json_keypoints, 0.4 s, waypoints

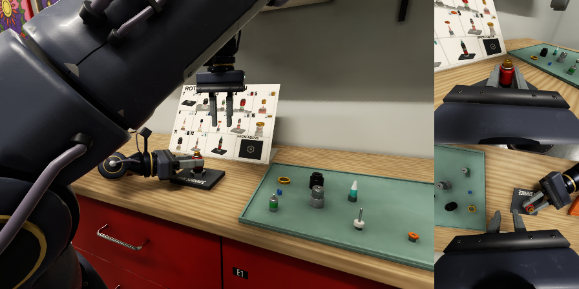R 520 -188 185, 0 0 -100, -21 98 0, 26. L 542 -99 61, 73 -68 -9, -68 -73 0, 29. Base. Camera 16 -403 288, 87 40 -29, 41 -91 -3
{"right": {"points": [519.9, -187.8, 305.1, 524.5, -210.6, 185.2, 515.0, -165.6, 185.1]}, "left": {"points": [455.1, -17.7, 72.1, 525.9, -117.0, 60.9, 559.1, -81.4, 60.9]}, "base": [0.0, 0.0, 0.000]}

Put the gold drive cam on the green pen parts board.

{"right": {"points": [541.1, -99.3, 259.4, 541.5, -122.5, 139.5, 540.0, -76.5, 139.4]}, "left": {"points": [455.4, -17.3, 72.0, 535.9, -106.1, 60.8, 549.6, -91.5, 60.8]}, "base": [0.0, 0.2, 0.000]}
